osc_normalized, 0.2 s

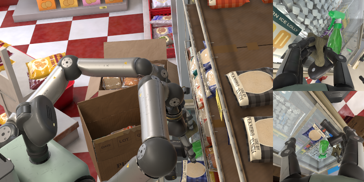R 411 -262 994, 0 0 -100, 0 100 0, 126, tips 0 -75 145, 23 74 147, 0 74 147, -23 74 147. L 618 -140 876, 0 -58 -81, -9 -81 58, 8, tips 0 15 147, 23 -18 150, 0 -11 144, -23 -26 153. Camera -379 -1018 2109, 52 60 -61, 69 -71 -11

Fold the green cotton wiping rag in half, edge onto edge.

[0.000, 0.000, 0.000, 0.000, 0.000, 0.000, -1.00, 0.000, 0.000, 0.000, 0.000, 0.000, 0.000, 0.000, 0.000, 0.000, 0.000, 0.000, 0.000, 0.003, 0.031, -0.057, -0.121, 0.021, 0.000, 1.00, 0.000, 0.000, 0.000, 0.000, 0.006, -0.004, 0.000, 0.000, 0.000, 0.000, 0.009, -0.002]
